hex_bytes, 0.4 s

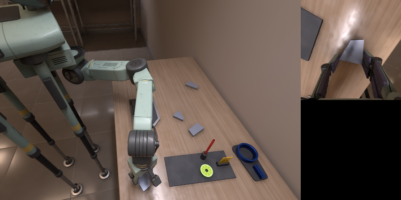R -15 626 200, 0 100 0, -81 0 -58, 57. Base. Camera 650, 2 72 69, 100 -2 0

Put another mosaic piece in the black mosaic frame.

8057FF6818008008008B0800800800
